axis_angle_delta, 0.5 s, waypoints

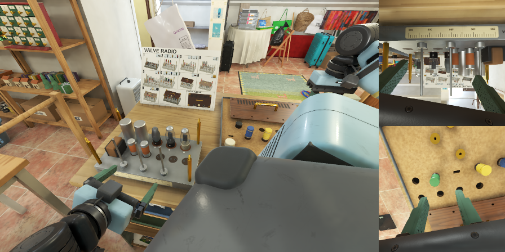R 68 -675 1027, 0 0 -100, 90 43 0, 46. L 411 -170 954, 33 -83 -45, 94 26 20, 110. Base. Head -55 40. Camera 162 -70 1323, 44 -63 -64, -82 -57 0

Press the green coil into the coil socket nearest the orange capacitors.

right position: -1.9 -0.8 -5.4; rotation: -0.77 0.59 -0.25 0.3
left position: 0.1 0.0 0.1; rotation: 0.38 0.66 0.65 0.8
base: 0.0 0.0 0.0
head: 0.1 0.0
